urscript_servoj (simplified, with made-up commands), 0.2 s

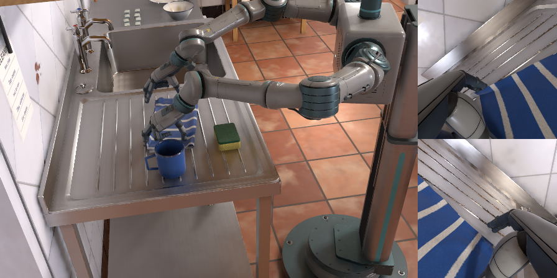R joints 102 -2 68 50 73 57 -150, 702 108 912, 4 4 -100, 97 26 4, 93, tips 16 -9 122, 24 104 119, 6 105 123, -9 32 78, -19 32 70. L joints 116 63 58 93 -92 -61 73, 643 339 912, 6 -6 -100, -95 -30 -4, 93, tips 15 10 122, 24 -103 119, 6 -105 123, -8 -32 78, -18 -32 70. Torso joints 735. Camera 295 1423 1720, 16 -79 -59, -99 -15 -5
right: servoj([1.7751, -0.0380, 1.1922, 0.8654, 1.2692, 0.9983, -2.6262])
right: rq_move(0)
right: set_thumb([0.016, -0.009, 0.122])
right: set_index([0.024, 0.104, 0.119])
right: set_middle([0.006, 0.105, 0.123])
right: set_ring([-0.009, 0.032, 0.078])
right: set_little([-0.019, 0.032, 0.070])
left: servoj([2.0220, 1.0993, 1.0207, 1.6219, -1.6017, -1.0698, 1.2781])
left: rq_move(0)
left: set_thumb([0.015, 0.010, 0.122])
left: set_index([0.024, -0.103, 0.119])
left: set_middle([0.006, -0.105, 0.123])
left: set_ring([-0.008, -0.032, 0.078])
left: set_little([-0.018, -0.032, 0.070])
set_torso([0.735])

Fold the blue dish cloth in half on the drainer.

right: servoj([1.7549, -0.0672, 1.1952, 0.8050, 1.2798, 0.9979, -2.6611])
right: set_thumb([0.015, -0.007, 0.122])
right: set_ring([-0.009, 0.031, 0.078])
right: set_little([-0.018, 0.032, 0.071])
left: servoj([2.0186, 1.0978, 1.0193, 1.6206, -1.6089, -1.0636, 1.2802])
left: set_thumb([0.015, 0.009, 0.123])
left: set_index([0.024, -0.104, 0.119])
left: set_little([-0.018, -0.032, 0.071])
